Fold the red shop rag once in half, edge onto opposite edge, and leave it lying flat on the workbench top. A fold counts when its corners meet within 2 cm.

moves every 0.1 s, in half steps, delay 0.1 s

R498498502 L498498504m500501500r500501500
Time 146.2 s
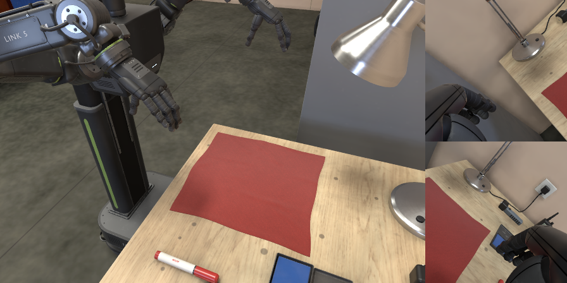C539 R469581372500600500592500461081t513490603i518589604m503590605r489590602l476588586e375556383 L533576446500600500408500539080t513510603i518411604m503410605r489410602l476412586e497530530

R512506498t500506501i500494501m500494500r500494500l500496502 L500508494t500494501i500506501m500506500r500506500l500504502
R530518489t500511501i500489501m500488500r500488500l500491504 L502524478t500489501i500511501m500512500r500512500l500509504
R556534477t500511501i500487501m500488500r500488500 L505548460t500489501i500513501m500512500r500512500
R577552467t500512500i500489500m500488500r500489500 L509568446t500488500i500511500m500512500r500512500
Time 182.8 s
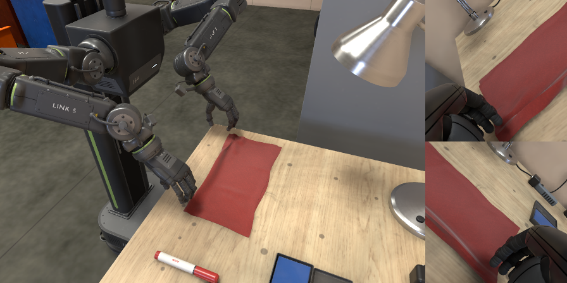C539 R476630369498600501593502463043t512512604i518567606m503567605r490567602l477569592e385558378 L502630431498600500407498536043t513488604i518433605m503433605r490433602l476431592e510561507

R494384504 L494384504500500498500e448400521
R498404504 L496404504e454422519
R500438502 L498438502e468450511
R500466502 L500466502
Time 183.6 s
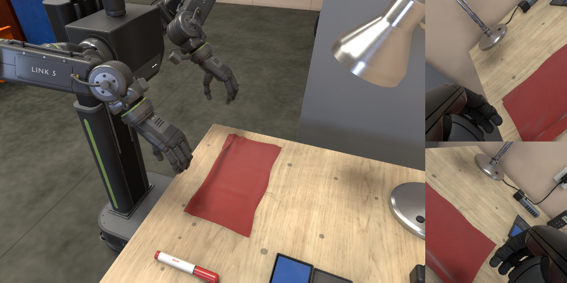C539 R475607369499600500593501463043t512512604i518567606m503567605r490567602l477569592e380549384 L501607432500600500407500536043t513488604i518433605m503433605r490433602l476431592e500541511

hold
hold
hold
hold
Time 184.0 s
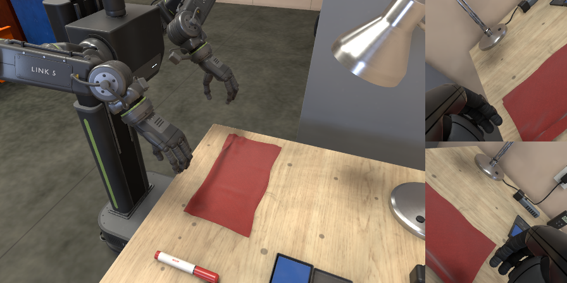C539 R475607369499600500593501463043t512512604i518567606m503567605r490567602l477569592e380549384 L501607432500600500407500536043t513488604i518433605m503433605r490433602l476431592e500541511

hold
hold
hold
hold
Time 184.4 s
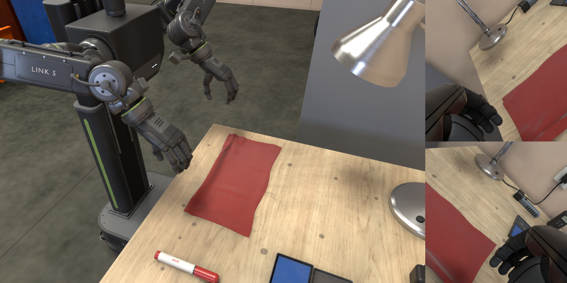C539 R475607369499600500593501463043t512512604i518567606m503567605r490567602l477569592e380549384 L501607432500600500407500536043t513488604i518433605m503433605r490433602l476431592e500541511

done
